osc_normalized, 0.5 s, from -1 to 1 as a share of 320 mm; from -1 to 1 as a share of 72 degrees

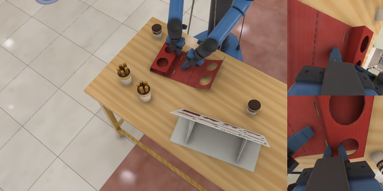R 436 -51 42, 0 1 -100, 9 -100 -1, 23. L 488 28 19, 30 -51 -81, 7 -83 55, 0. Camera 1313 466 1436, -34 -34 -88, -52 85 -12

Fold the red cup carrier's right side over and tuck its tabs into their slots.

[0.001, -0.042, -0.013, -0.006, -0.004, 0.001, 0.73, 0.000, 0.000, 0.000, 0.000, 0.000, 0.000, 1.00]
